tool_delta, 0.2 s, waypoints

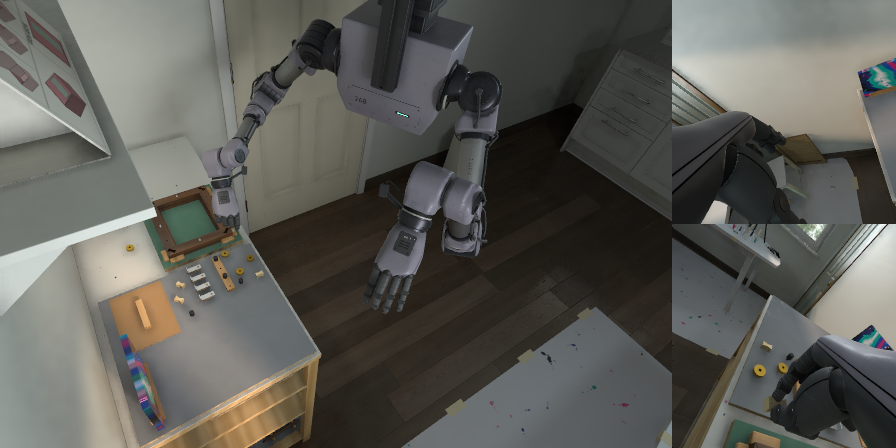R -254 1045 930, 1 100 -6, 34 -6 -94, 0, tips 14 38 124, 21 54 125, 5 44 63, -12 42 56, -28 40 51. L 153 706 499, 0 100 0, 47 0 88, 96, tips 15 12 123, 26 -105 124, 5 -106 125, -16 -106 122, -40 -102 103. Base. Camera 1142, 6 73 68, 100 -8 0

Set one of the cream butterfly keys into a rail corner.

R481476511500503452500t503511496i499489496m500500500r500500500l500500500 L500500500 B500500500
